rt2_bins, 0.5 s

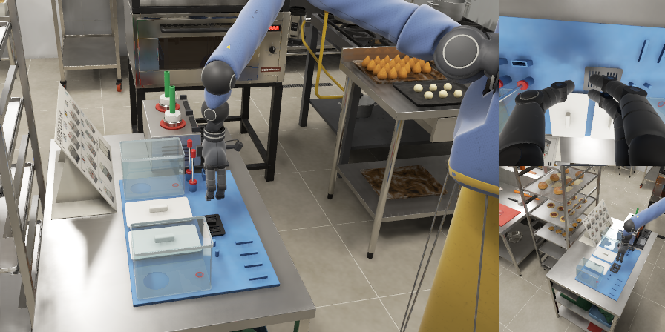R 407 -787 107, -1 -1 -100, 70 72 -1, 24, tips 0 -24 177, 15 23 178, -15 22 178. Base. Camera 1535 -42 1000, -75 -42 -51, -51 86 6

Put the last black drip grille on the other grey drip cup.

0 164 150 102 128 128 128 215 128 128 128 128 128 128 128 128 128 128 128 128
